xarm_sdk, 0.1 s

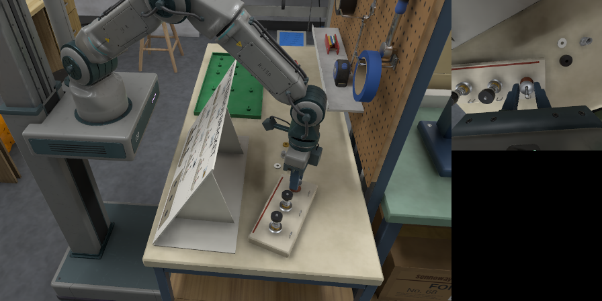R 615 -198 880, 0 0 -100, 36 93 0, 29. Base. Camera 504 -848 1546, -8 74 -66, 100 9 -1
arm.set_servo_cartesian([614.8, -198.3, 879.5, -179.9, -0.1, 158.7])
arm.set_gripper_position(222)
base.move(0.0, 0.0, 0.0)

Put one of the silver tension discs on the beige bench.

arm.set_servo_cartesian([615.1, -198.2, 881.6, -179.9, -0.1, 158.7])
arm.set_gripper_position(72)
